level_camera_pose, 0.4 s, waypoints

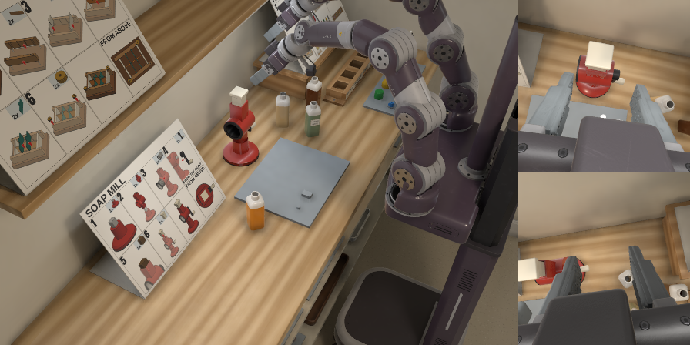R 41 919 1559, -57 77 30, 47 0 88, 55. L 1 961 1394, -57 77 30, 47 0 88, 66. Base. Camera 1307, 0 70 71, 100 1 0
R510730640443577530547500588055 L500740599443577530547500588066 B500500500

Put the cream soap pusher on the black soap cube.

done
